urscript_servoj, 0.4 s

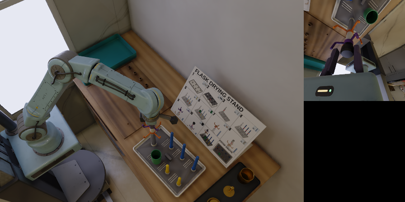R joints 14 37 -45 81 1 88 131, 478 -363 261, 0 1 -100, -62 -78 -1, 39. Torso joints 512. Base. Camera 246 -743 1145, 29 45 -84, 80 -60 -5
servoj([0.2482, 0.6423, -0.7934, 1.4099, 0.0160, 1.5324, 2.2895])
rq_move(115)
set_torso([0.512])
set_base([0.000, 0.000, 0.0000])

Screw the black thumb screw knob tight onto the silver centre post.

servoj([0.3217, 0.6271, -0.6690, 1.3750, -0.0553, 1.5221, 1.9332])
set_base([0.000, 0.000, 0.0002])
